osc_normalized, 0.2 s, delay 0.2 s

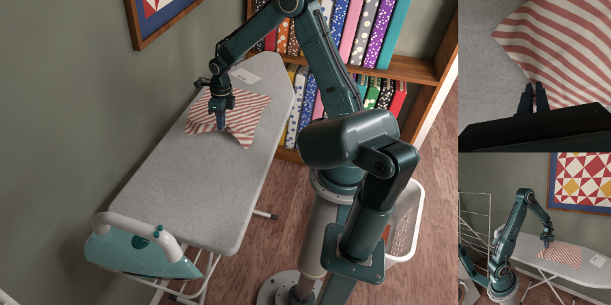R 408 -118 914, 0 0 -100, 3 -100 0, 7. Camera 81 728 1599, 25 -70 -67, -94 -33 0

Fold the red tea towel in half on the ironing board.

[0.017, -0.232, 0.094, 0.000, 0.000, 0.000, 0.88]
